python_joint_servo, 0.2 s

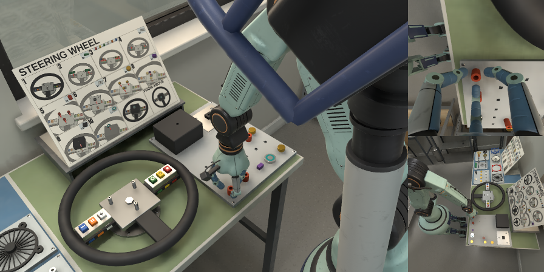R joints 4 16 134 2 22 30, 321 -22 29, 0 0 -100, 82 -57 0, 35, tips 0 -26 146, 22 13 147, -22 13 146. Torso joints 255. Base. Camera -84 494 823, 51 -53 -68, -75 -66 -5
arm.servo_j([0.065, 0.277, 2.334, 0.035, 0.379, 0.515])
arm.gripper.move(0.035)
arm.move_thumb(0.000, -0.026, 0.146)
arm.move_index(0.022, 0.013, 0.147)
arm.move_middle(-0.022, 0.013, 0.146)
torso.move(0.255)
base.move(0.000, 0.000, 0.000)

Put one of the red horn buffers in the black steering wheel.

arm.servo_j([0.065, 0.292, 2.335, 0.036, 0.362, 0.514])
arm.gripper.move(0.036)
arm.move_index(0.022, 0.012, 0.147)
arm.move_middle(-0.023, 0.013, 0.146)
